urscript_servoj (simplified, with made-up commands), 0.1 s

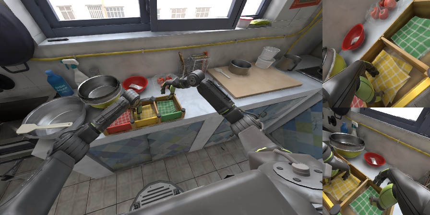R joints 44 39 -33 93 61 -64 18, 580 -179 154, 3 35 -93, 95 28 14, 35, tips 15 22 124, 23 72 125, 6 72 125, -10 41 66, -21 39 59. L joints 58 8 -64 72 33 -81 46, 563 5 38, -19 8 -98, -97 12 20, 48, tips 15 -15 124, 24 -78 125, 6 -79 125, -10 -40 66, -22 -39 60. Torso joints 412. Base. Head -15 48. Camera 100 -22 599, 64 -17 -74, -26 -97 0
right: servoj([0.7697, 0.6843, -0.5738, 1.6316, 1.0634, -1.1110, 0.3187])
right: rq_move(162)
right: set_thumb([0.015, 0.022, 0.124])
right: set_index([0.023, 0.072, 0.125])
right: set_middle([0.006, 0.072, 0.125])
right: set_ring([-0.010, 0.041, 0.066])
right: set_little([-0.021, 0.039, 0.059])
left: servoj([1.0074, 0.1379, -1.1193, 1.2490, 0.5683, -1.4118, 0.7975])
left: rq_move(127)
left: set_thumb([0.015, -0.015, 0.124])
left: set_index([0.024, -0.078, 0.125])
left: set_middle([0.006, -0.079, 0.125])
left: set_ring([-0.010, -0.040, 0.066])
left: set_little([-0.022, -0.039, 0.060])
set_torso([0.412])
set_base([0.000, 0.000, 0.0000])
set_head([-0.2621, 0.8373])

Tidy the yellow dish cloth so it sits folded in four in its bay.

right: rq_move(161)
left: servoj([1.0091, 0.1333, -1.1150, 1.2435, 0.5836, -1.4262, 0.7914])
left: rq_move(152)
left: set_thumb([0.015, -0.020, 0.124])
left: set_index([0.024, -0.074, 0.125])
left: set_middle([0.006, -0.076, 0.125])
left: set_ring([-0.010, -0.040, 0.065])
left: set_little([-0.022, -0.039, 0.059])
set_base([0.000, 0.000, 0.0002])
set_head([-0.2642, 0.8367])
